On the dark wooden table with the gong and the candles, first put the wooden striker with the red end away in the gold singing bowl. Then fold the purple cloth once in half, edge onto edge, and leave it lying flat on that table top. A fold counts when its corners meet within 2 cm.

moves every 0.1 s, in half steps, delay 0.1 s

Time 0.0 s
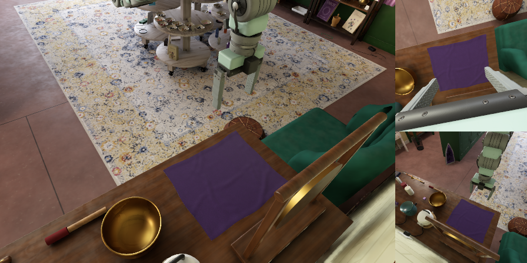C547 R530613386500600500580500560110e495544427

hold
R500498500
R500490500e500490500
R500480500e499480498
R500470500e499470498
R501462502e500460500
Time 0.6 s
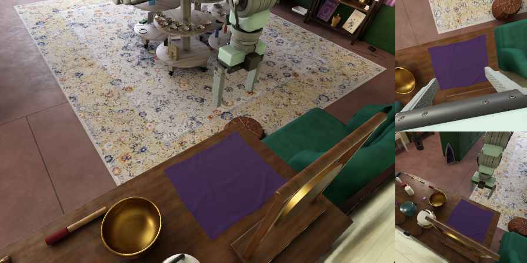C547 R530610386500600500580500560110e495542427

R500452500e503452503
R499442498e504446505
R500446500e503448503
R500452500e501452502
R500456500e500456500
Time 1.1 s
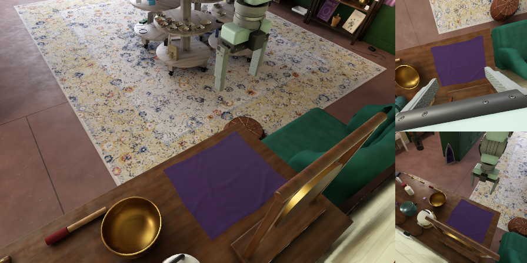C547 R530596386500600500580500560110e495529428

R500456500e500456500
R499452498e500452500
R500452500e500452500
R500452500e500454500
R500456500e500454500
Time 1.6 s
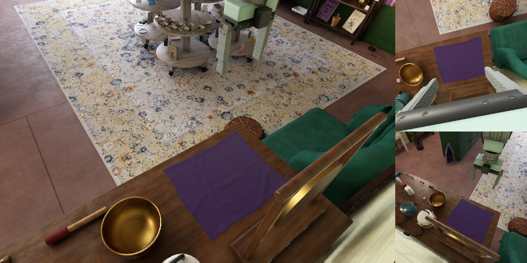C547 R530584386500600500580500560110e495517428

R500456500e499454498
R500452500e500454500
R499454498e500454500
R500454500e500454500
R500454500e500452500
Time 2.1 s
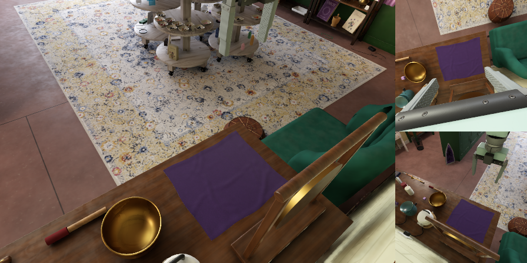C547 R530572386500600500580500560110e496505428

R502452499e498452501
R500454500e500454500
R500456500e499456498
R500462500e497460497
R499470498e496468495
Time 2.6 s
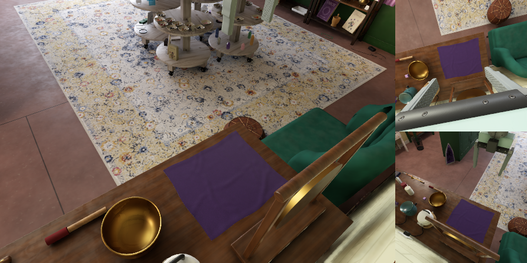C547 R530559386500600500580500560110e495492428

R500480500e497480497
hold
hold
hold
hold
hold
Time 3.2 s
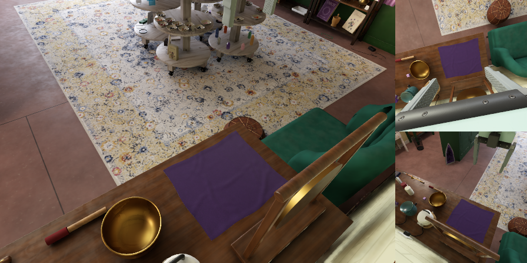C547 R530556386500600500580500560110e495488427

hold
R500500500
R499504496500502500500
R495510491501504497500
R491518486503508497500
R485524480503510497500e483526481
R483530476503512497500e478534478
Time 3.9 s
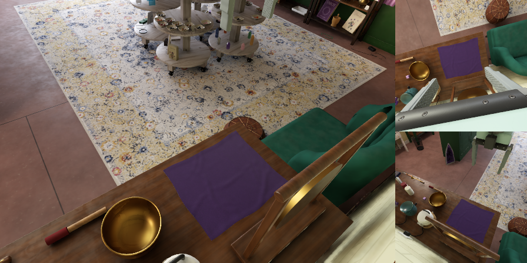C547 R529558384501600501582498557110e494489425

R475538470504516494500
R474544469504518494500
R466550463504520494500
R461554460504522492500
R454560459504526492500e454576463
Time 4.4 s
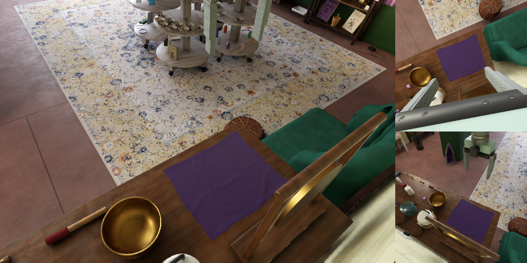C547 R522569377506600505589493544110e487498418

R445568456504528492500e445578462
R436572456504530492500e442580465
R428576457504532492500
R421582459504534494500
R411584461502534495500e426594481
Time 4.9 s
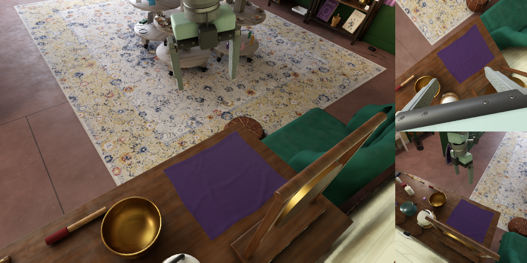C547 R507587366513599507597485519110e473517410

R405584465503534497500e421596485
R395588472503536497500e415598491
R391588478501536497500e415596499
R386586482500536500500e414592508
R382592494503536501500
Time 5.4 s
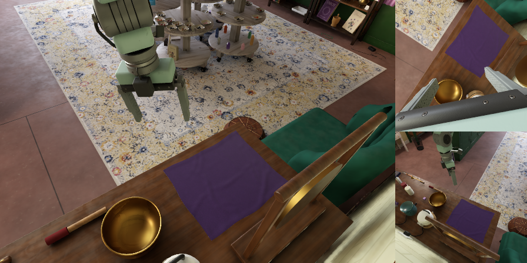C547 R481609358518598505598482487110e453540406

R377586500501536502500
R377584510501534504500
R377582519499532504500
R379578524499532504500
R385572533500530506500
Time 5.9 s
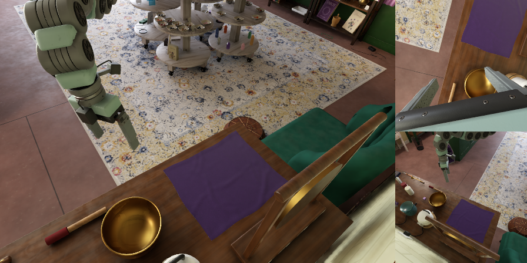C547 R449632359517599501589485457110e430562412

R391568539501528508500
R395564544501526508500
R400558547500524506500
R410554552502522506500
R418548551503518508500
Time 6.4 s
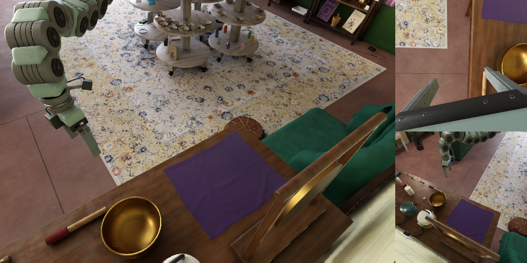C547 R420650370511599498576491436110e411579425

R427544552503516508500
R435538552500516506500
R443534551502514506500
R450530547502512506500
R457526542502510506500
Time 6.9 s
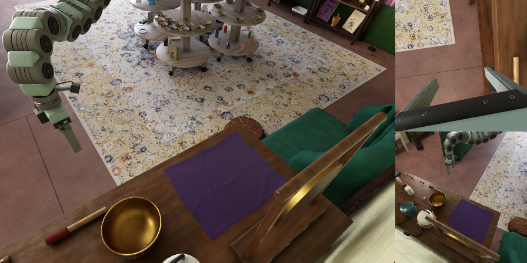C547 R401661384505600498566496425110e399589439

R464524542502508506500
R472516531501506504500
R479514526501504502500
R486512522501504502500
R491508516
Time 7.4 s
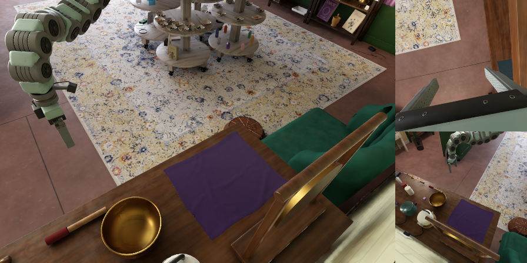C547 R393666393501600499560499420110e394594448

R496504506
hold
R500498500
R500498500
hold
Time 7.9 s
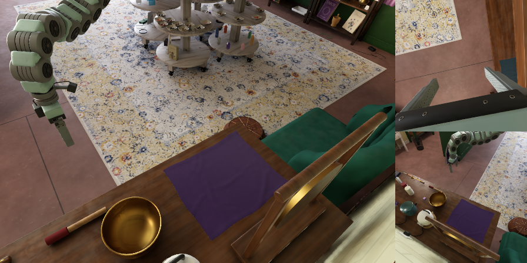C547 R391667395500600499559500420110e393595450

B502500500
B508498500
B519495500
B531492500
B541489500
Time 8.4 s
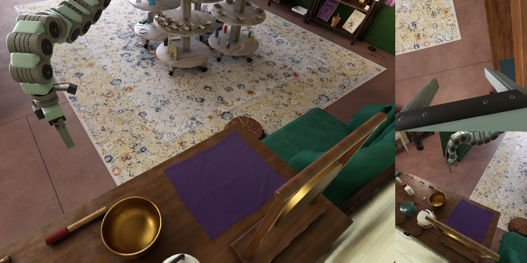C547 R392667392500600500559500420110e395595446

B548487500
B555485501
B560484501
B562484500
B562484500
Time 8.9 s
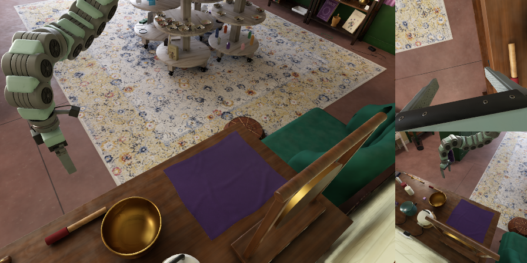C547 R403667365500600499560499420110e405595420

B560484500
B556485501
B550487501
B543489500
B534491500
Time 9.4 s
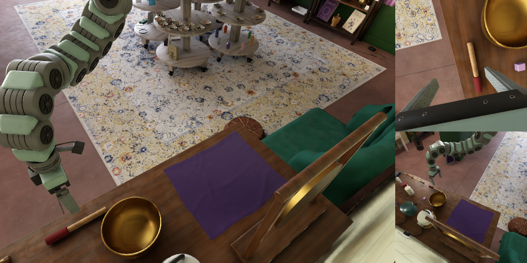C547 R416667334500600499560500420110e418595389

B523494500
B511497500
hold
hold
hold
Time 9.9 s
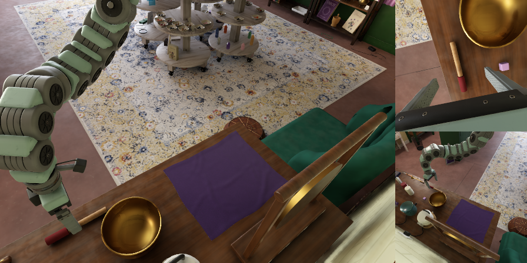C547 R420667324500600500560500420110e422595379

hold
hold
R496520501500500500460
R494542500500500500460
R492560501500500500460
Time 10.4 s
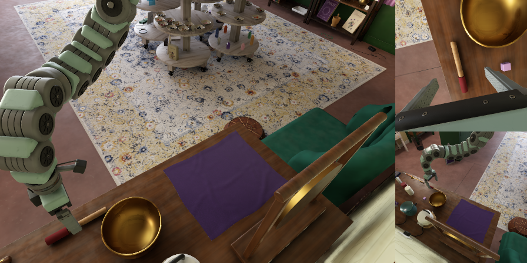C547 R420670324500600500560500420110e422596379

R489564499
R490566501498500501460
R494560500498500501460
R496550499499500503464
R498538501
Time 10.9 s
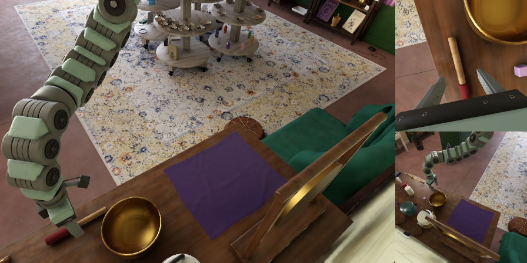C547 R418686324501600501560500420070e425600377

R498522501
hold
R497500499
hold
hold
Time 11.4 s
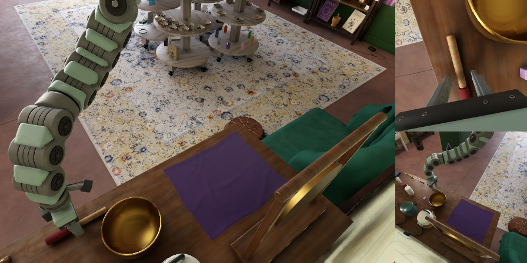C547 R417690324500600500560500420048e426602376

hold
R500502500
R500508500
R500510500
R500512500
R500512500
R500512500
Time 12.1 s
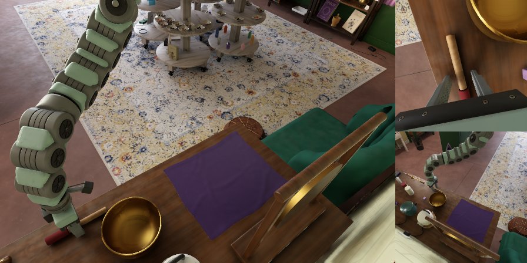C547 R418693324500600500560500420048e427602376

R500510500
R500510500499500498500
R500512500
R500500500
hold
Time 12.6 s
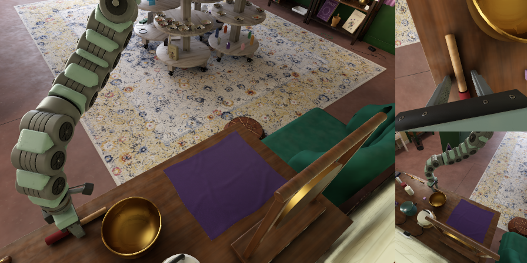C547 R418694324500600500560500420048e427603375

R500500500
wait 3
R500498500500500500460
R500496500500500500460
R499498498500500500460
hold
